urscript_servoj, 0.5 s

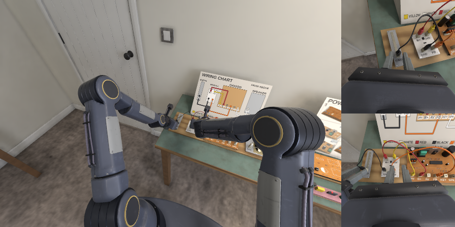R joints -35 55 -5 96 -100 29 111, 587 51 120, 71 7 -71, 9 -100 0, 20. L joints 18 46 10 106 -3 -13 -37, 599 208 57, 68 -23 -70, -32 -95 0, 26. Torso joints 480. Base. Camera 49 30 735, 65 25 -72, 36 -93 0
servoj([-0.6106, 0.9531, -0.0834, 1.6708, -1.7377, 0.5085, 1.9445]) # right
rq_move(209) # right
servoj([0.3184, 0.7946, 0.1742, 1.8435, -0.0573, -0.2241, -0.6495]) # left
rq_move(194) # left
set_torso([0.480])
set_base([0.000, 0.000, 0.0000])

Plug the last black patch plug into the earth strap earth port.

servoj([-0.6238, 0.8577, -0.0685, 1.7206, -1.6432, 0.5256, 1.8421]) # right
rq_move(132) # right
servoj([0.3361, 0.6844, 0.1874, 1.9303, -0.0589, -0.1983, -0.6396]) # left
rq_move(198) # left
set_base([0.000, 0.000, -0.0002])
